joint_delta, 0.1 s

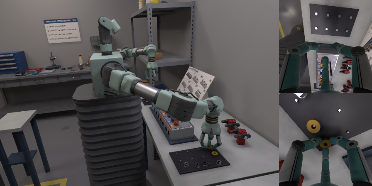R joints 73 53 -93 90 -126 87 74, 501 -344 22, 0 0 -100, -50 87 0, 22, tips 0 -19 146, 17 10 146, -17 10 146. L joints 91 73 -83 124 -125 119 46, 377 358 224, 0 0 -100, 82 57 0, 41, tips 0 28 146, 25 -14 146, -25 -14 147. Torso joints 454. Base. Camera 34 -1056 625, 15 93 -34, 98 -18 -6

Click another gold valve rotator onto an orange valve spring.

R502501500503500502500485t500511495i486493493m515491492 L500500500500500500500501t500499500i500500500m500500500 B500500500
